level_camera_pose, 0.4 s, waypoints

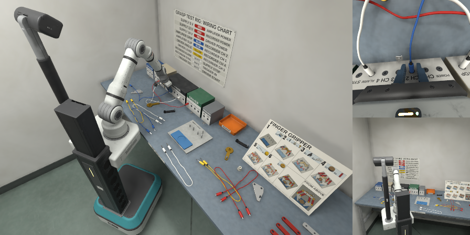R -48 955 1372, 29 93 22, -59 -1 80, 28. Base. Camera 1015, 0 68 73, 100 -1 0
R488739593529593522441499580028 B500500500

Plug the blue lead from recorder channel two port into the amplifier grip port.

R487737592
